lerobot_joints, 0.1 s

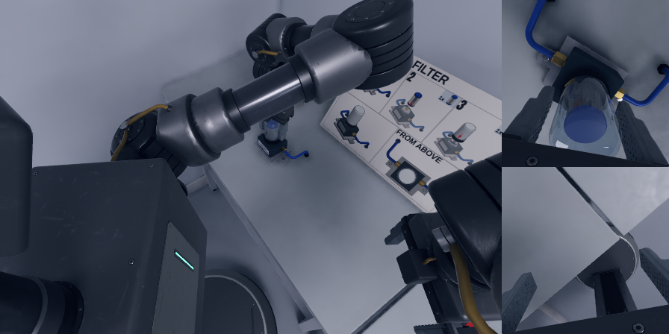R joints 129 -6 -104 90 -72 39 -173, 455 43 1109, 0 0 -100, 0 -100 0, 110. L joints 110 6 101 133 68 6 1, 299 505 936, 1 -1 -100, 75 -66 1, 65. Torso joints 701. Base. Camera 248 -18 1524, -3 56 -83, 100 -4 -6
{"right_j1.pos": 129.1, "right_j2.pos": -5.9, "right_j3.pos": -103.8, "right_j4.pos": 89.7, "right_j5.pos": -71.6, "right_j6.pos": 38.9, "right_j7.pos": -172.7, "right_grip.pos": 100, "left_j1.pos": 109.5, "left_j2.pos": 5.6, "left_j3.pos": 100.6, "left_j4.pos": 132.9, "left_j5.pos": 68.2, "left_j6.pos": 6.1, "left_j7.pos": 0.6, "left_grip.pos": 59, "t1.pos": 700.9, "forward.pos": 0.0, "left.pos": 0.0, "turn_left.pos": 0.0}

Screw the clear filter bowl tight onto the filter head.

{"right_j1.pos": 129.1, "right_j2.pos": -5.9, "right_j3.pos": -103.8, "right_j4.pos": 89.7, "right_j5.pos": -71.6, "right_j6.pos": 38.9, "right_j7.pos": -172.7, "right_grip.pos": 100, "left_j1.pos": 109.3, "left_j2.pos": 5.5, "left_j3.pos": 100.4, "left_j4.pos": 133.0, "left_j5.pos": 68.6, "left_j6.pos": 5.8, "left_j7.pos": 16.5, "left_grip.pos": 59, "t1.pos": 700.9, "forward.pos": 0.0, "left.pos": 0.0, "turn_left.pos": 0.0}
